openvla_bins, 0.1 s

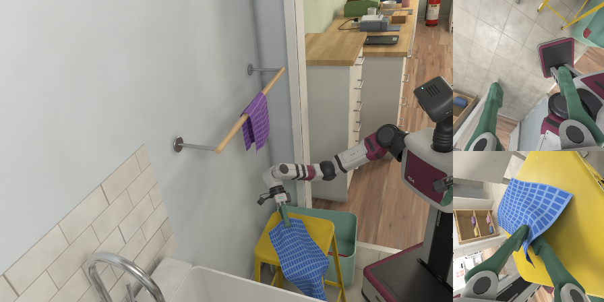R 245 297 1531, 25 93 -28, 0 29 96, 2. L 640 170 1019, 15 83 54, -34 -47 82, 100. Camera 1799, -15 -83 -54

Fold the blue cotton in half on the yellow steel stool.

128 128 128 128 128 128 0 128 128 128 128 128 128 255
